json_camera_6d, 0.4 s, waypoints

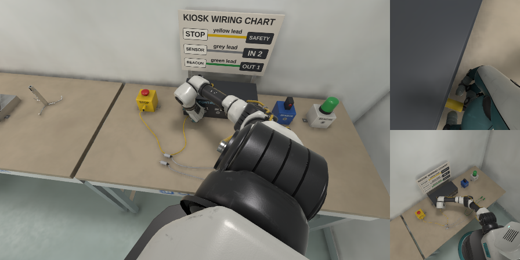R -21 -85 927, -39 13 91, 86 41 31, 17, tips 17 25 105, 17 68 107, 7 44 67, -10 42 58, -21 40 52. Base. Head -57 53. Camera 727, 0 -60 -80
{"arm": {"position": [-0.021, -0.085, 0.927], "rotation": [0.333, -0.904, 0.269, 0.856, 0.409, 0.315], "gripper": 0.017, "thumb": [0.017, 0.025, 0.105], "index": [0.017, 0.068, 0.107], "middle": [0.007, 0.044, 0.067], "ring": [-0.010, 0.042, 0.058], "little": [-0.021, 0.040, 0.052]}, "base": [0.000, 0.000, 0.000], "head": [-0.988, 0.925]}

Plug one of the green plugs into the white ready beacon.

{"arm": {"position": [-0.016, -0.090, 0.915], "rotation": [0.333, -0.904, 0.269, 0.856, 0.409, 0.316], "gripper": 0.017, "thumb": [0.017, 0.025, 0.106], "index": [0.017, 0.069, 0.108], "middle": [0.007, 0.044, 0.074], "ring": [-0.010, 0.041, 0.064], "little": [-0.021, 0.039, 0.059]}, "base": [0.000, 0.000, 0.000], "head": [-0.988, 0.925]}
